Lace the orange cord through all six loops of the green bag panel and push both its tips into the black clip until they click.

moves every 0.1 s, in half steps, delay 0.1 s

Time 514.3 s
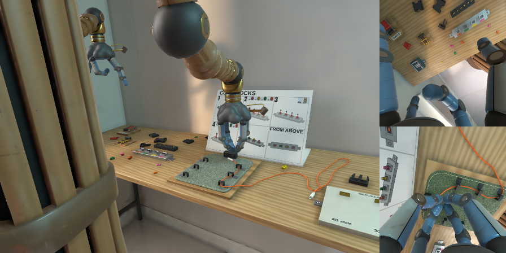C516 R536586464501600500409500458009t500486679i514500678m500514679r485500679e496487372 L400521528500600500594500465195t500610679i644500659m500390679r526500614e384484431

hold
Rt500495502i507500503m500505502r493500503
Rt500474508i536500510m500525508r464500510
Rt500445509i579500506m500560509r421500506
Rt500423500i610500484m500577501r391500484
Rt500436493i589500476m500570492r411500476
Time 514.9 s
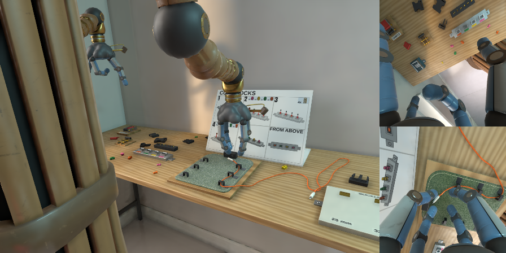C516 R536586464500600500409500458061t500458687i549500688m500539687r451500689e496487372 L400521529500600500594500465195t500610679i644500659m500390679r526500614e384484431

Rt500464493
Rt500483495i519500488m500521494r481500488
Ri511500491m500508497r492500493
Rt500494497i509500492r495500496
Rr494500495
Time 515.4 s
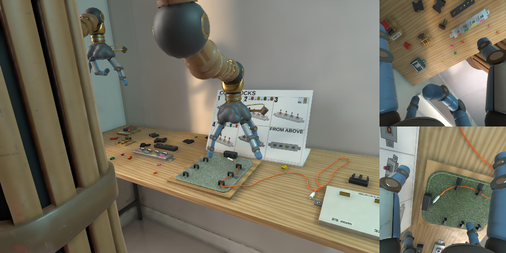C516 R536586464500600500409500458196t500392680i639500664m500609679r363500665e496487372 L400521529500600500594500465195t500610679i644500659m500390679r526500614e384484431

Rt500509499m500496500r491500492
Rt500514500m500490500
R500500500t500513500m500488500
R500502500500498500500t500508500m500489500
R498504499t500505500m500489500
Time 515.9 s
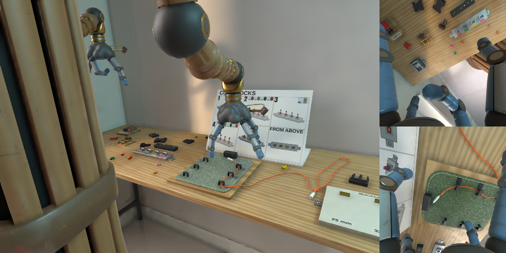C516 R536586464500600500409500458178t500403679i646500658m500600679r358500661e496487372 L400521528500600500594500465195t500610679i644500659m500390679r526500614e384484431

Rt500504500m500488500
R498502499t500505500m500488500
R500502500500498500500t500507500m500488500
R501502498t500508500m500488500
R501502498t500508500m500488500
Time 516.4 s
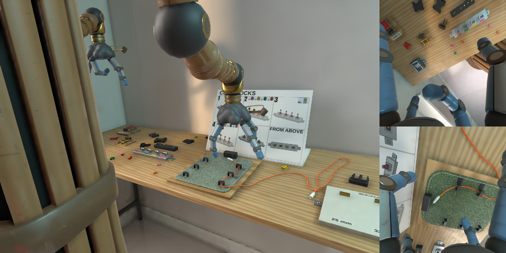C516 R536588465500600500410500457152t500411679i646500657m500583679r358500661e497487373 L400521528500600500594500465195t500610679i644500659m500390679r526500614e384484431

R499502497t500508500m500488500
R498502499500498500500t500508500m500488500
R498504499t500508500m500488500
Rt500508500m500488500
R499502497t500509500m500488500
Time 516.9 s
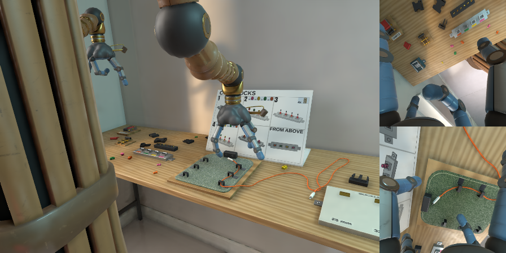C516 R536589465500600500410500455121t500424679i646500657m500565679r358500661e497487373 L400521528500600500594500465195t500610679i644500659m500390679r526500614e384484431

R501502498500498500500t500511500m500488500
R501502498t500512500m500488499
R498504499t500512500m500488494
R498508499t500512500m500488490
R500512500t500512500m500489488
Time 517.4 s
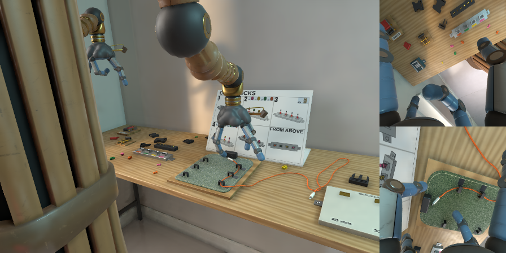C516 R536590465500600500411500455086t500441679i646500657m500546677r358500661e497487374 L400521529500600500594500465195t500610679i644500659m500390679r526500614e384484431

R500516500t500512496m500488489
R499516502t500512491m500489493
R499516502503498499500t500511489m500489497
R500516500t500512488m500489499
R501516498t500511492m500489500
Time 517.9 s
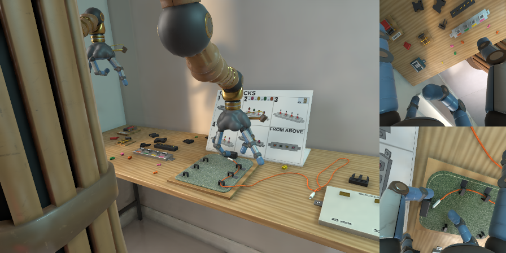C516 R536594466500600500411500454048t500461670i646500657m500528663r358500661e498487375 L400521529500600500594500465195t500610679i644500659m500390679r526500614e384484431

R500516500500500500500t500508496m500495500
R500516500t500505499m500495500
R498516499500498500500t500504500
R500514500t500504500
R500510500t500506500
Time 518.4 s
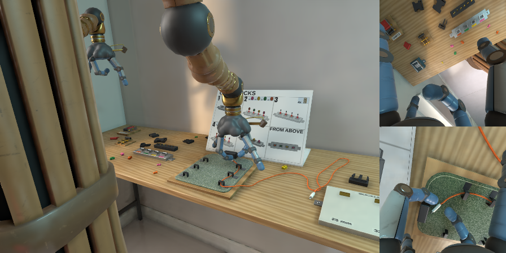C516 R536599466500600500412500453025t500473663i646500657m500518663r357500661e499486378 L400521529500600500594500465195t500610679i644500659m500390679r526500614e384484431

R501506498t500505500
Rt500505500
Rt500501500
Rt500501499i497500503m500497498r499500499
Rt500501500i501500500m500500499r497500497
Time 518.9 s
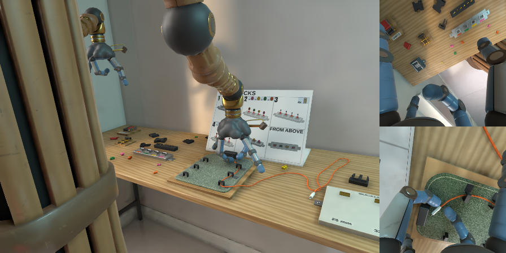C516 R536601466500600500412500453017t500481663i646500657m500517663r357500661e500486379 L400521529500600500594500465195t500610679i644500659m500390679r526500614e384484431

Rt500502499i498500502m500498498r498500498
R498500499i496500503m500499499r499500499
R498502499i496500504r501500500
R500502500i499500501r501500500
R500502500i501500499
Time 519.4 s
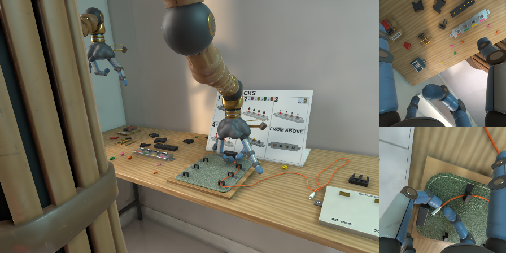C516 R536602466500600500412500453013t500482662i639500664m500515661r361500663e500486379 L400521529500600500594500465195t500610679i644500659m500390679r526500614e384484431

R499502497r497500498
R499504497
R499504497i498500501
R498502499i497500502
R498502499i496500503
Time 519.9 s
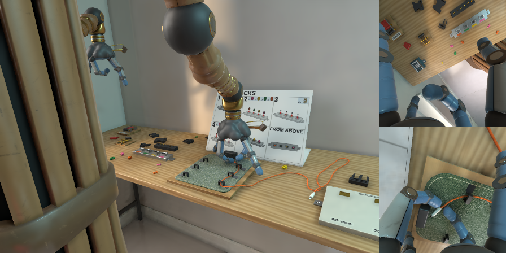C516 R536603466500600500412500453013t500482662i639500663m500515661r362500665e500486380 L400521529500600500594500465195t500610679i644500659m500390679r526500614e384484431

Ri496500502r499500499
Ri497500502
hold
R501500498
hold
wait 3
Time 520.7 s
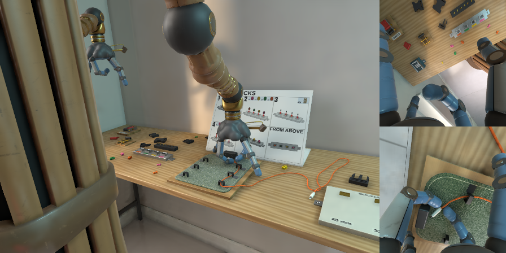C516 R536603467500600500412500453013t500482662i634500667m500515661r363500666e500486380 L400521529500600500594500465195t500610679i644500659m500390679r526500614e384484431

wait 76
R498498499502500501500
hold
R500496500502498501500
R500496500504498501500
R498498499t500503501i512500491m500497502r490500491
R498498499502498501500
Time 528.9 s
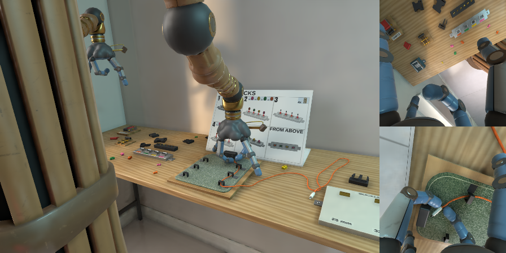C516 R536603467499600502412501452013t500482662i634500667m500515661r364500666e500486379 L400521529500600500594500465195t500610679i644500659m500390679r526500614e384484431

Rt500504501m500497501
Rt500505500m500495500
Rt500505500m500495500
Rt500505500m500495500
Rt500505500m500494501
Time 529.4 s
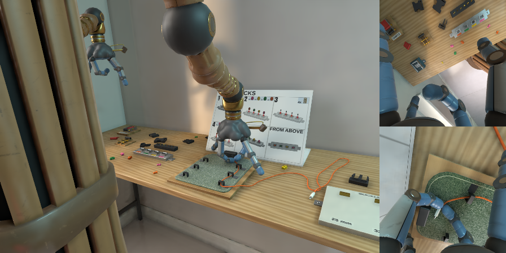C516 R535603467499600503413501451001t500489663i645500658m500509663r359500662e500486379 L400521529500600500594500465195t500610679i644500659m500390679r526500614e384484431

Rt500505500m500494501
Rt500505500m500494500
Rt500502498m500496498r495500496
Rt500504496i498500502m500495497r497500498
Ri496500503m500494497r499500499
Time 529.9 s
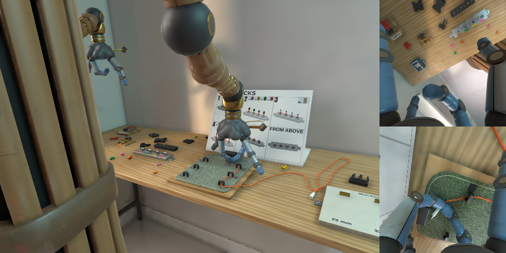C516 R535602467499600503413501452000t500492666i646500658m500506666r359500662e500486379 L400521528500600500594500465195t500610679i644500659m500390679r526500614e384484431

Ri495500504r502500501
Rr503500502
Ri494500504r505500504
Ri494500504r506500504
Ri495500504
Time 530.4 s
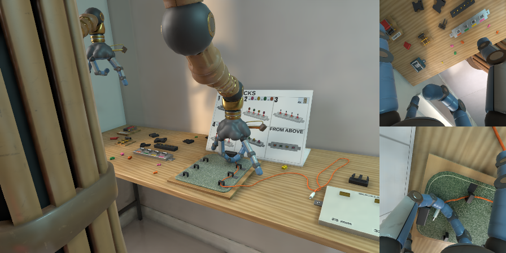C516 R535602467499600503413501452000t500491665i638500664m500505665r362500664e500486379 L400521528500600500594500465195t500610679i644500659m500390679r526500614e384484431

R501498498r503500502
hold
hold
hold
Rm500496497
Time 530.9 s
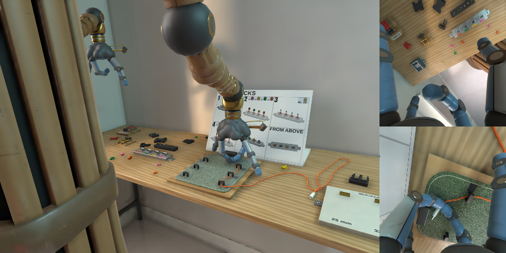C516 R535602467499600503413501452000t500491665i635500667m500505666r366500666e500486378 L400521529500600500594500465195t500610679i644500659m500390679r526500614e384484431

Rt500501497i503500497m500500497r496500497
Rt500496497i509500493m500507497r491500493
Rt500493498i511500491m500511498r489500492
Rt500493499m500511499
Rt500496500m500507500
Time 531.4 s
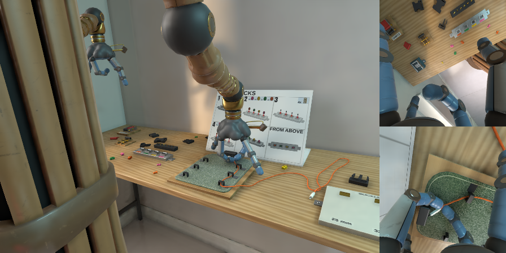C516 R535602467499600503413501452007t500486663i643500660m500512663r356500659e500486378 L400521529500600500594500465195t500610679i644500659m500390679r526500614e384484431

Rr499500499
hold
hold
hold
hold
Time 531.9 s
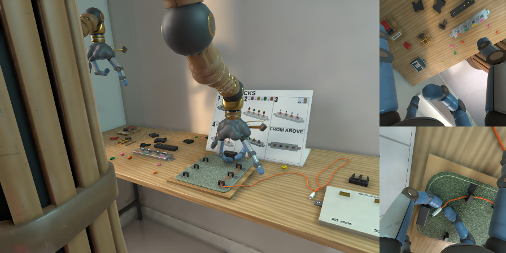C516 R535602467499600503413501452014t500483662i646500658m500517663r354500658e500486378 L400521529500600500594500465195t500610679i644500659m500390679r526500614e384484431

hold
hold
hold
hold
R499504497
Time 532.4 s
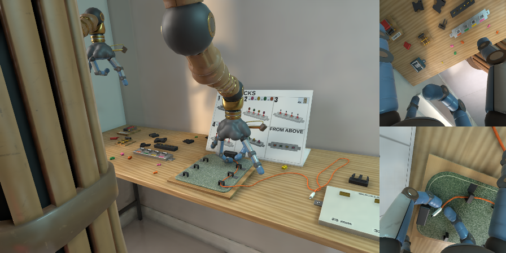C516 R535602467499600503413501452014t500483662i646500658m500517663r354500658e500486378 L400521529500600500594500465195t500610679i644500659m500390679r526500614e384484431

R499506497
R501504498
hold
R499500497m500500501
Rt500500501
hold
R498500495
R497500492500498500500
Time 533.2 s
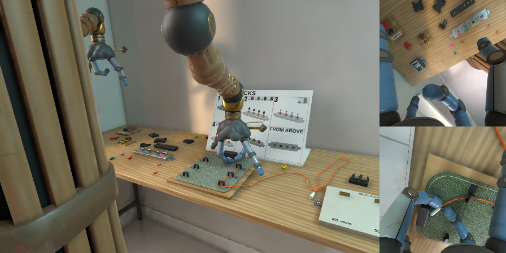C516 R535603467499600503413501452013t500484663i646500658m500516663r354500658e500486379 L400521528500600500594500465195t500610679i644500659m500390679r526500614e384484431

R495500491500496500500
R495500491502494501500
R494500489502494501500m499500501
R494500487500494500500
R494500489499494502500m500501501
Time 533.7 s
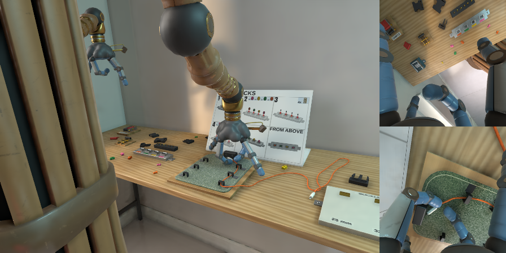C516 R534603465499600504415501448013t500484663i646500658m500516663r354500658e499487376 L400521529500600500594500465195t500610679i644500659m500390679r526500614e384484431

R494500489499494502500
R494500489500494500500
R493500491501492498500
R492500493500490500500
R492500493500492500500
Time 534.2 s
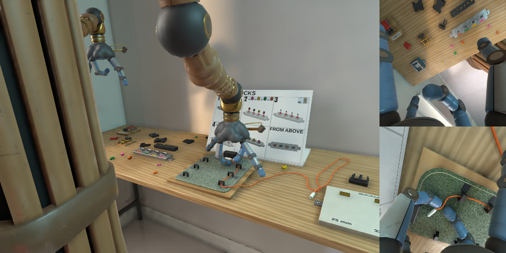C516 R532603463498600503418500443012t500484663i646500658m500516663r354500658e497487374 L400521529500600500594500465195t500610679i644500659m500390679r526500614e384484431

R493502491500492500500
R493502491500490500500
R491500490500490500500m500502501
R490500492500492500500
R491500496500490500500
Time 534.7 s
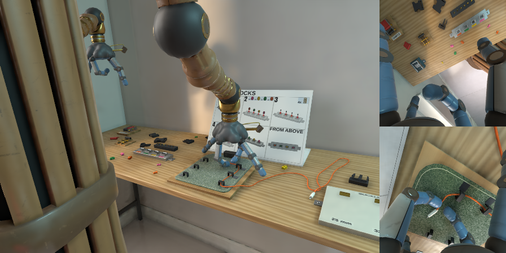C516 R530603461498600503424500435013t500484663i646500658m500516663r354500658e496487372 L400521529500600500594500465195t500610679i644500659m500390679r526500614e384484431

R491500501500490500500
R493500501500492500500m501502501
R496500500500494500500
Rm500502501
hold
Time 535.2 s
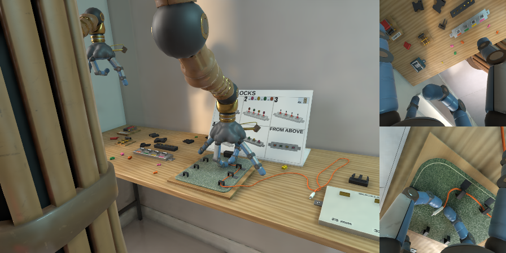C516 R529603461498600502429500430013t500484663i646500658m501516663r354500658e496487372 L400521529500600500594500465195t500610679i644500659m500390679r526500614e384484431

hold
hold
hold
Rm499501501
hold
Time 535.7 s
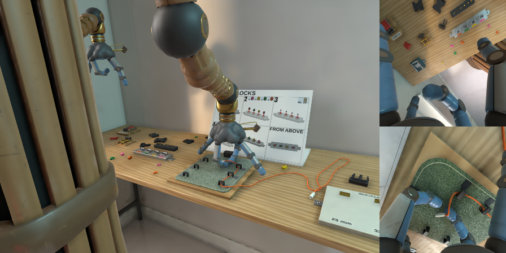C516 R529603461498600502429500429013t500484663i646500658m501517663r354500658e496487372 L400521528500600500594500465195t500610679i644500659m500390679r526500614e384484431

hold
hold
hold
hold
hold
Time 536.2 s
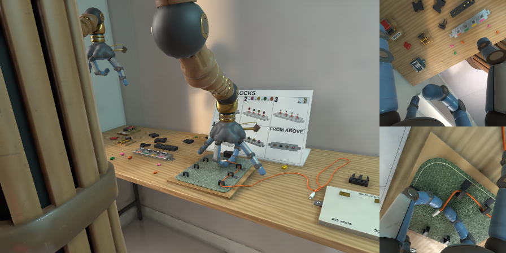C516 R529603461498600502429500429013t500484663i646500658m500517663r354500658e496487372 L400521528500600500594500465195t500610679i644500659m500390679r526500614e384484431

hold
hold
hold
hold
Rm499500501
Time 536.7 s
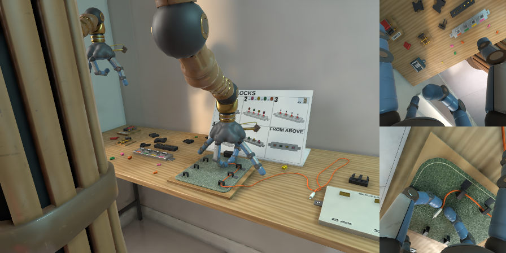C516 R529603461498600502429500429013t500484663i646500658m500517663r354500658e496487372 L400521528500600500594500465195t500610679i644500659m500390679r526500614e384484431

hold
hold
hold
hold
hold
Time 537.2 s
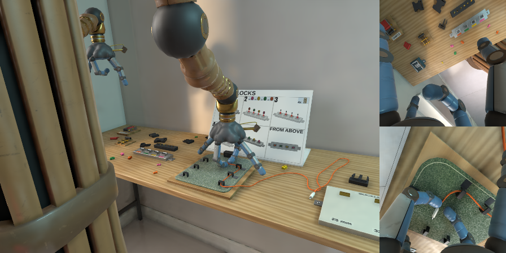C516 R529603461498600502429500429013t500484663i646500658m500516663r354500658e496487372 L400521528500600500594500465195t500610679i644500659m500390679r526500614e384484431

hold
hold
Rm499501501
hold
hold
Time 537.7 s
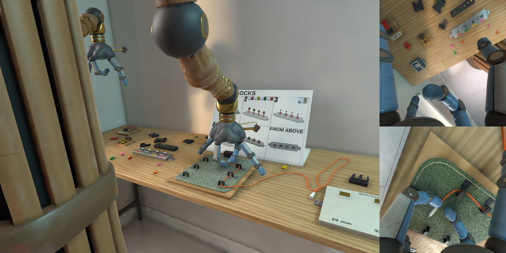C516 R529603461498600502429500429013t500484663i646500658m500516663r354500658e496487372 L400521528500600500594500465195t500610679i644500659m500390679r526500614e384484431

R499500497
R497500497500498500500
R498500495500496500500
R497500492500496500500m500501501
R497500492500496500500
R497500492502496501500
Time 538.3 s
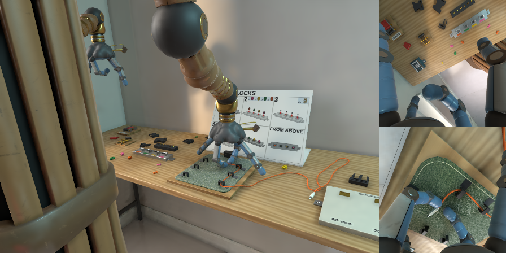C516 R528603460498600502431500428013t500484663i646500658m499516663r354500658e495487371 L400521529500600500594500465195t500610679i644500659m500390679r526500614e384484431

R497502492502496501500m501501501
R496502494500496500500
R496502494500494500500
R497502492500494500500m501502501
R497502492500496500500
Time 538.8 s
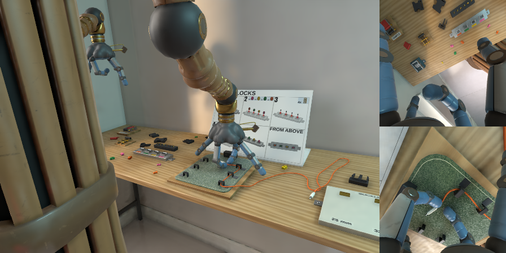C516 R527603459498600503434501425012t500484663i646500658m500516663r354500658e495488370 L400521528500600500594500465195t500610679i644500659m500390679r526500614e384484431

R497500492500496500500
R497500492
R498502495500498500500
hold
hold
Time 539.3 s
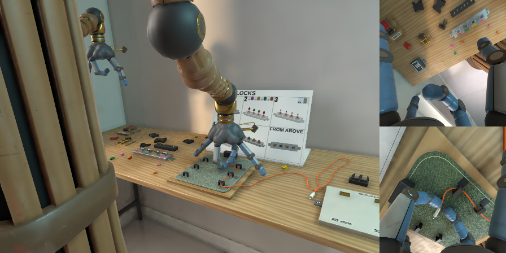C516 R527603458498600503437501423013t500484663i646500658m500516663r354500658e494488368 L400521528500600500594500465195t500610679i644500659m500390679r526500614e384484431

hold
hold
Rt500499501
Rm500502502
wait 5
Rm500503502
Rt500495501m500506502
R498500499500498500500m500507502
R497500501t500495501m500507502
R496498505500498500500t500497501
R496498505501496503500
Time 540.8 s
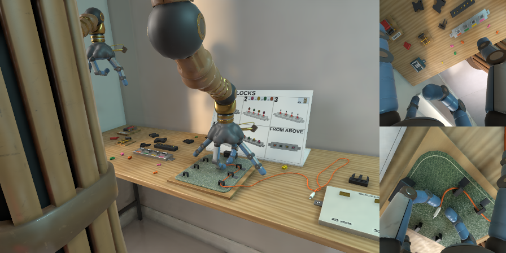C516 R526603458498600502438500422022t500480663i646500658m500520663r354500658e494488369 L400521528500600500594500465195t500610679i644500659m500390679r526500614e384484431

R494500504t500499500m500501500
R494500504500498500500t500502498i496500503m499497498r504500503
R494500504i493500506m499496498r507500506
R494498504t500502499r508500506
R494498504500498500500i495500504r506500505
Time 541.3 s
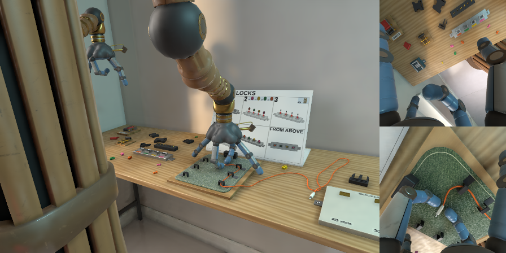C516 R525603460497600502439500420021t500480662i642500660m500520662r358500660e495488370 L400521529500600500594500465195t500610679i644500659m500390679r526500614e384484431

R494498504t500500501i506500495m500500501r494500495
R493500501502498501500t500501500i505500496m500499500r494500495
R493500501502498501500t500500501i506500495m500501501r493500494
hold
R499498502
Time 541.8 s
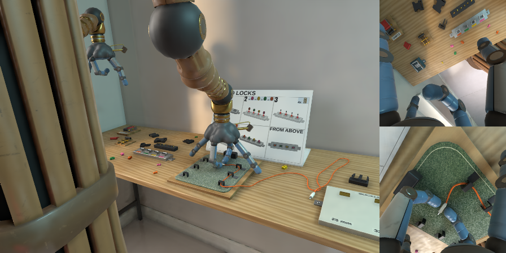C516 R523603461497600503441500419018t500481662i644500659m500518662r356500659e495488370 L400521529500600500594500465195t500610679i644500659m500390679r526500614e384484431

Ri501500499
hold
hold
R499498493500498500500
R499498491500496500500
hold
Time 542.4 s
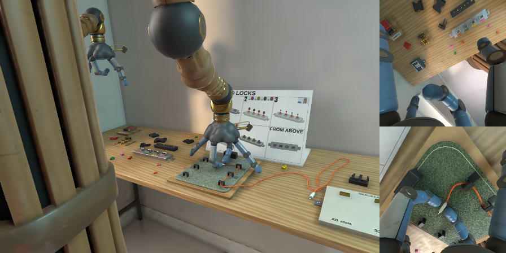C516 R523603461497600503441500419019t500481663i646500657m500519663r354500658e495488370 L400521529500600500594500465195t500610679i644500659m500390679r526500614e384484431

hold
hold
Rt500505500m500495500
hold
Rt500505500m500495500
Rt500505500m500495500
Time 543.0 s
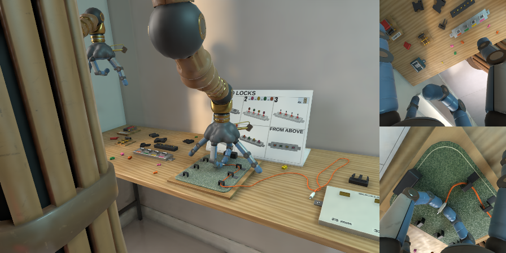C516 R523603461497600503442500418011t500485663i646500657m500515663r354500658e494488370 L400521529500600500594500465195t500610679i644500659m500390679r526500614e384484431

Rt500505500m500495500
Rt500505500m500495500
Rt500501500m500498500
Rt500501498i498500502m500497497r502500502
Ri493500506r506500505
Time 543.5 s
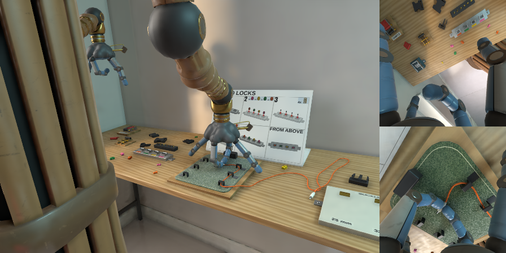C516 R523603461497600503442500418003t500489664i646500657m500511664r354500658e494488370 L400521528500600500594500465195t500610679i644500659m500390679r526500614e384484431

Rt500503498i492500506m500496497r507500506
Ri493500506m500497499r508500506
Ri494500505r507500505
hold
R499500497i498500502r504500503
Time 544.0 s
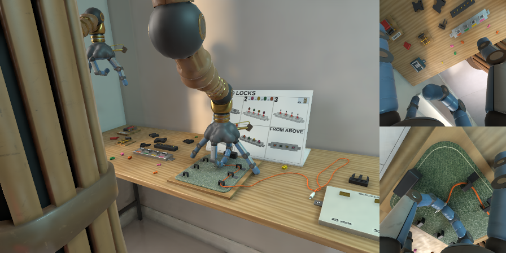C516 R523603461497600503442500418000t500490663i636500666m500510663r364500665e494488370 L400521529500600500594500465195t500610679i644500659m500390679r526500614e384484431

hold
Ri501500499
Ri503500498
hold
R501496498i500501500
R501494498500502500500i499500500
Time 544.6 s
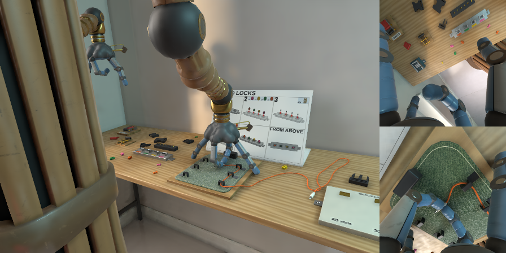C516 R523603461497600503442500418000t500490663i638500665m500510663r367500668e494488370 L400521529500600500594500465195t500610679i644500659m500390679r526500614e384484431

R501490498500504500500
R501490498500504500500i499500501
R503490499500506500500i497500502
R503490499500510500500
R504492500500516500500i499500500
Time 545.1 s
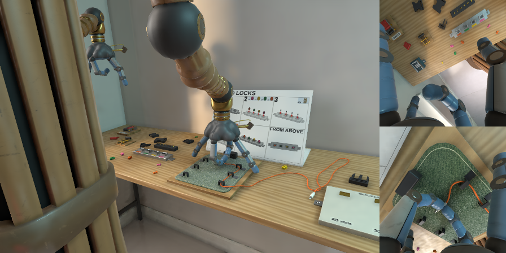C516 R523601461497600503438500421000t500490663i634500667m500510663r367500668e494488369 L400521529500600500594500465195t500610679i644500659m500390679r526500614e384484431

R504494500500520500500i499500500
R504494500500520500500
R503494497500520500500
R503494497500520500500
R504494500501518498500
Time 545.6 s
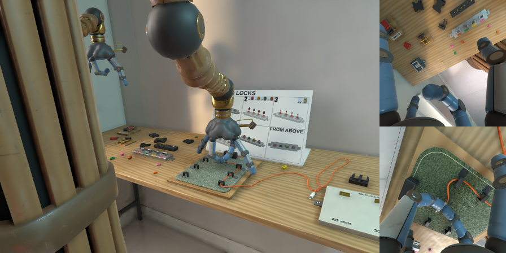C516 R524599461497600503426500433000t500490663i632500668m500510663r367500668e494488368 L400521529500600500594500465195t500610679i644500659m500390679r526500614e384484431

R504492500501518498500
R503492499500520500500
R505494498500520500500
R505496498500520500500
R503494497500520500500
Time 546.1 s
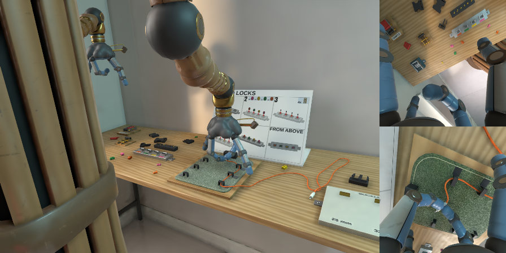C516 R526598461499600504414501450000t500490663i632500668m500510663r367500668e493488368 L400521529500600500594500465195t500610679i644500659m500390679r526500614e384484431

R503494499500516500500
R503496499500512500500
R503496499500508500500
hold
hold
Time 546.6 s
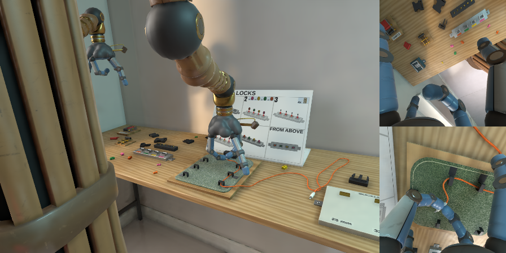C516 R526597461499600504408500461000t500490663i632500668m500510663r367500668e493488368 L400521529500600500594500465195t500610679i644500659m500390679r526500614e384484431

hold
Rm501497498r503500502
hold
Rr503500502
Rr503500502
Rr503500502
Rm500497498r503500502
Rr503500502
Rr503500502
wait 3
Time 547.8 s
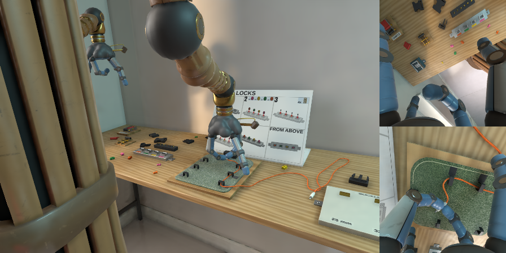C516 R526597461499600504408500461000t500490663i632500668m500510663r376500673e493488368 L400521529500600500594500465195t500610679i644500659m500390679r526500614e384484431

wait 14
Rr503500501
Rr503500502
Rr503500502
Rr503500502
hold
hold
hold
hold
hold
Rr499500499
Rr501500500
hold
Rr503500501
Rr503500502
Rr503500501
Rr503500501
hold
hold
Rr499500499
Rr503500501
hold
hold
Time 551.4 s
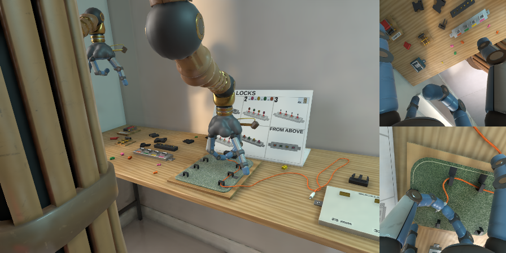C516 R526597461499600504408500461000t500490663i632500668m500510663r386500678e493488368 L400521529500600500594500465195t500610679i644500659m500390679r526500614e384484431

Rr503500501
Rr503500501
Rr503500501
Rr503500501
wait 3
Rr503500501
hold
Rr503500501
Rr503500501
Rr503500501
Rr503500501
Rr503500501
hold
hold
